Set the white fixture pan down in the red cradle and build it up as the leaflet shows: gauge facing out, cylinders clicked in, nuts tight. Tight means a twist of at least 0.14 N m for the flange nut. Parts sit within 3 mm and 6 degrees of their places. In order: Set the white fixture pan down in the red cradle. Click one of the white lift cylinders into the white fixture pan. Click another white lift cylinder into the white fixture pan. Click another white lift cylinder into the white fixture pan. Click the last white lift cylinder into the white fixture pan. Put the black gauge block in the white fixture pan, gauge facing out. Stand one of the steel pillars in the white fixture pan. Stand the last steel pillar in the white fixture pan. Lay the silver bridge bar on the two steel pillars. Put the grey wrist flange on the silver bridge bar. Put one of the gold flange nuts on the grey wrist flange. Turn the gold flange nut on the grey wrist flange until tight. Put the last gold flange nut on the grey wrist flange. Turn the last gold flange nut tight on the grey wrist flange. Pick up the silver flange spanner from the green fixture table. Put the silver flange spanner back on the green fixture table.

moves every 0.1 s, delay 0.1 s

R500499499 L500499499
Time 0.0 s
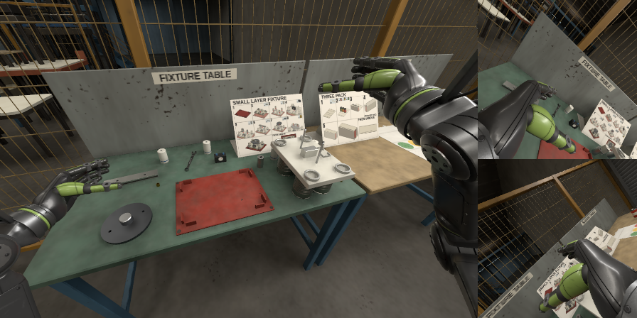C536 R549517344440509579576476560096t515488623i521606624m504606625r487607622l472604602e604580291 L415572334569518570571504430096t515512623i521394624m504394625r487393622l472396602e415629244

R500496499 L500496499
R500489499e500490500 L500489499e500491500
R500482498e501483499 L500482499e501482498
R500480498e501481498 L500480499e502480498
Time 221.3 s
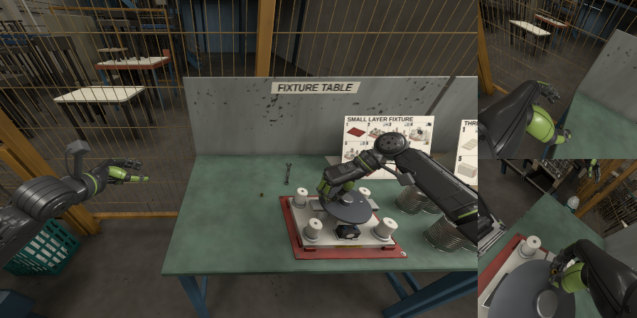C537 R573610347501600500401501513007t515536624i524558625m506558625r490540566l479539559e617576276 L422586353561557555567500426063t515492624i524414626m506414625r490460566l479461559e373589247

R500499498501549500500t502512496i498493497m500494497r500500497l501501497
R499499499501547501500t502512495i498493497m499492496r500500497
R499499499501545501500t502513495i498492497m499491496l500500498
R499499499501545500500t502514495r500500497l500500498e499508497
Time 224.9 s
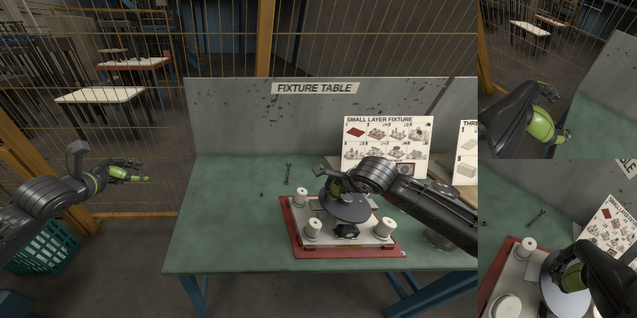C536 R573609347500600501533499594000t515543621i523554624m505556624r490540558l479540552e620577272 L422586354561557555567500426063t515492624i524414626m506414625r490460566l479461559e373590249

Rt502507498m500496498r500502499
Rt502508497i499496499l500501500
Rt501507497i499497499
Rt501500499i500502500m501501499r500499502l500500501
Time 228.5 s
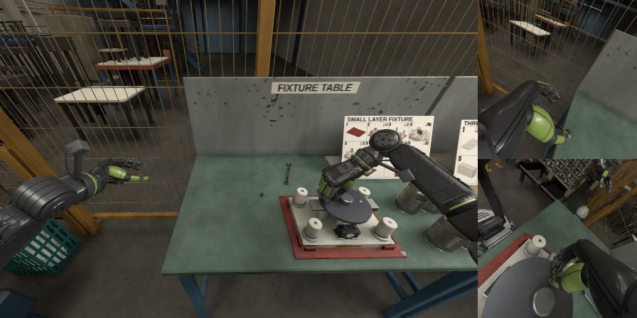C536 R573610347500600500401500489010t515535625i524560626m507560626r490540566l479539559e614574282 L422586353561557555567500426063t515492624i524414626m506414625r490460566l479461559e373589248

R500499498500516500500t500503499i499497499m500497499
R500499498500539500500t501511496i498495498m499493497r500500498l500501499
R500499498501551500500t502518494i498493497m499491496r500500497l501500497
R500499499501551500500t502519493i498490496m499490496l501501497
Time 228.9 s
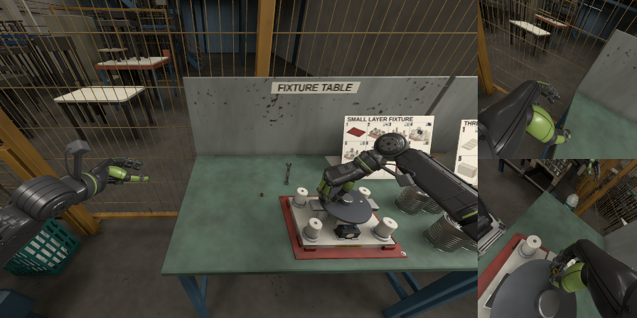C537 R573610347501600500401501516007t515537624i524557626m506559626r490540566l479539559e618574276 L422586353561557555567500426063t515492624i524414626m506414625r490460566l479461559e373589248

R499498499501549501500t502519493i498489496m500489496r500500497
R499498500501546501500t502520492m500489495r500500497l501500498
R499498500501545501500l500500498
R498499500501545500500r500500497l500500498e499506499
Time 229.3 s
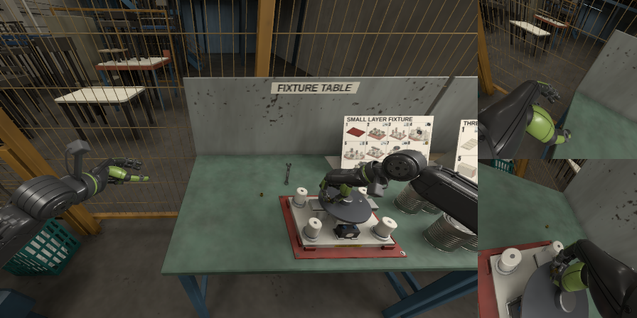C536 R573611347501600500438501579003t515539624i524556625m506558626r491540562l479540556e625571264 L422586354561557555567500426063t515492624i524414626m506414625r490460566l479461559e373590248

R499498500501546500500e492518508
R499498500500548501500r499500497l500501498
R499499501500552501500
R500498501501540500500e483510527
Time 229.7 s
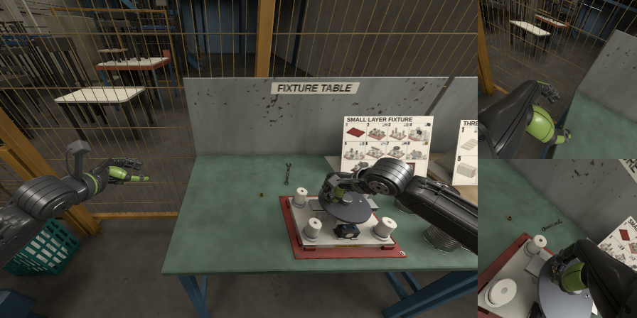C536 R572611347500600500503500600003t515539624i524555625m506558625r490540559l479540553e623577266 L422586354561557555567500426063t515492624i524414626m506414625r490460566l479461559e373590248

R500498501501519500500r500501499l500501498
hold
R501498500
R501498500499500500500t502520492i498492497m500491496r500501499
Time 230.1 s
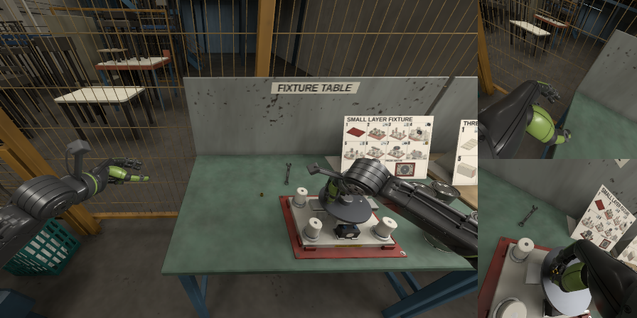C536 R572611347500600501539499592003t515538624i524555625m506558625r490541557l478541551e619579273 L422586354561557555567500426063t515492624i524414626m506414625r490460566l479461559e373590248

R501498501499514500500t501510497i499496498m500496498
R500499501499536500500t500499500i500501500m500501500r500499500
R500498501500522500500t500498500i500503500m500502500r500499501
R501499500499481499500t500496500i500505500m500504500
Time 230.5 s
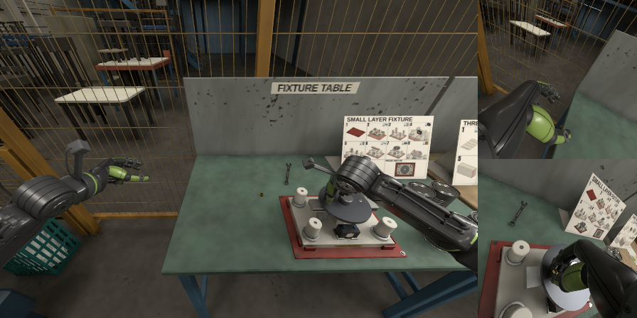C536 R572611347500600501561500579005t514537625i525555625m506558625r490541556l478542551e614582279 L422586354561557555567500426063t515492624i524414626m506414625r490460566l479461559e373590249

R502500497499454499500t501493499i500508500m500507499r500500502l500499502
R502499496499446500500t501493499i500507500m500507499r500501504l500498505e528479463
R502499497499447500500t501495499m500503500r500500505l500499504e522479469
R502499499500451500500t500499500i499502500l501498503
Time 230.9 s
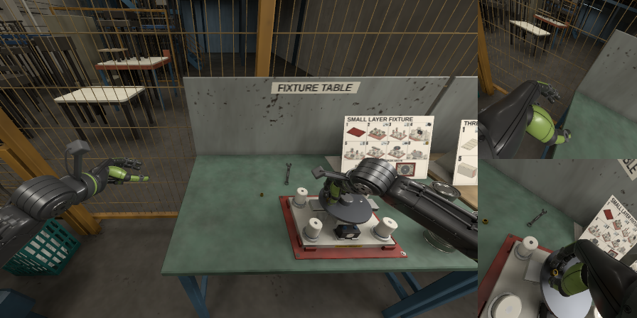C536 R572610347501600500514500599020t515530624i524563625m506565625r490541559l478540553e622577269 L422586353561557555567500426063t515492624i524414626m506414625r490460566l479461559e373589248

R501499499500453501500t500505501i499496501m500496501r500499505l501499505
R501499499500455501500t500504500i500496500m500496500
R501499499500455501500t500505500i500495500m500495500
R501499500500453501500t500505500i500494500m500495500
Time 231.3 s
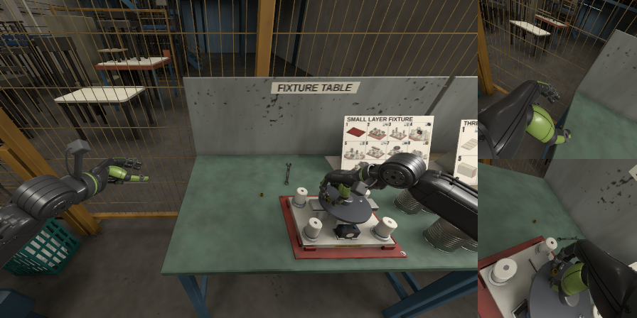C536 R573610347501600500446501584017t515531624i524561626m506563625r490540565l479539559e625573263 L422586354561557555567500426063t515492624i524414626m506414625r490460566l479461559e373589248

R501498500499452500500m500495500e486505527
R500499499499450500500t500504500i500500499m500495500
R501499499500447500500t500505500i499501499m500500499
R501499499500470500500t500503499i499495499m500498499
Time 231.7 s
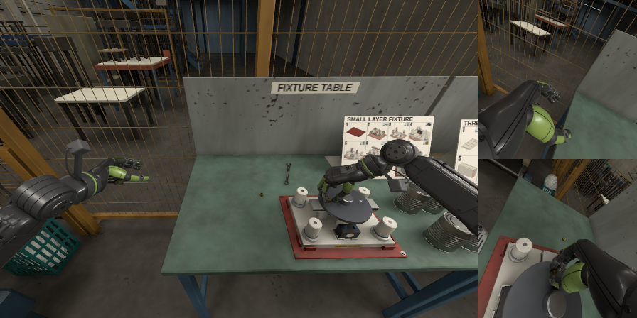C536 R573610347501600500404501527009t515535625i524559626m506558626r490540566l479539560e619575274 L422586354561557555567500426063t515492624i524414626m506414625r490460566l479461559e373589248

R500499498500514500500t501510496i498489498m500494497r500500498l500501498
R500499497501544499500t502518492i498486496m500490496r500500497l501500497
R500499497501551500500t502516494i498489496m500493497l501500497
R500498498501550501500t503518493i498490496m500491496r500500497l501500497
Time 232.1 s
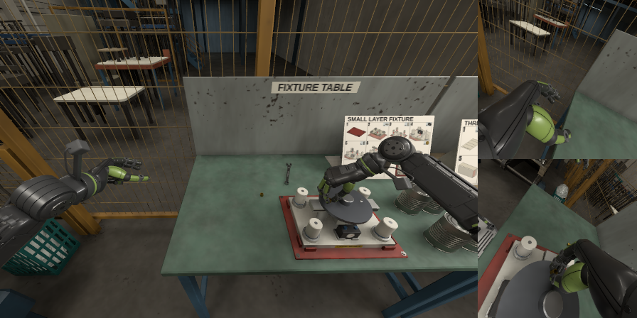C537 R573610347501600500405501531004t515538624i524556626m506557625r490540564l479539558e620575272 L422586353561557555567500426063t515492624i524414626m506414625r490460566l479461559e373589247

R499498499501547501500t503520492i497489496m499489495r500500497
R499498499500546500500r500500497l500500498
R499498499500546500500r500500497l500500498e500503497
R499498500501547500500i497488495l500500498
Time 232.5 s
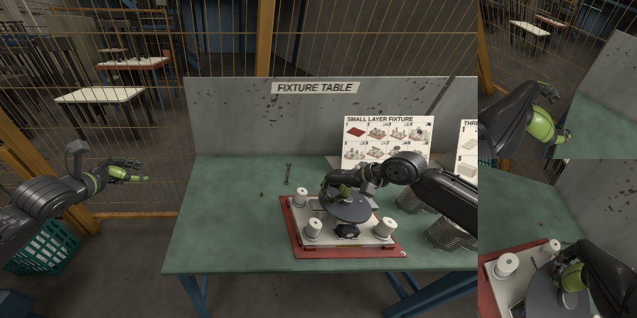C536 R573610347501600499450501586003t514539624i524556626m505557625r491540560l479539555e625572263 L422586354561557555567500426063t515492624i524414626m506414625r490460566l479461559e373589248

R499498500501550500500e488517517
R499498500501552500500t504520492r499501498l500501498
R500498501501542500500
R500498500501520500500
